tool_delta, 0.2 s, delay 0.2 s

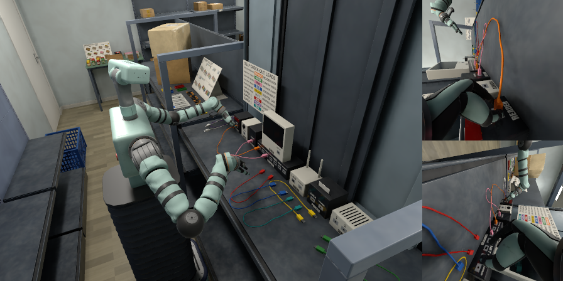R 114 764 934, 69 72 8, -12 0 99, 14, tips 13 21 104, 13 58 106, 6 36 62. L 102 836 1495, 63 75 18, -30 1 95, 3, tips 15 -29 104, 14 -51 105, 5 -38 53. Base. Camera 882, -4 53 85, 100 7 0

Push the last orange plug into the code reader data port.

R500500501500500500501t500500500i500500500m500500499 L496500505500500500497t500482493i502519492m500500500 B500500500
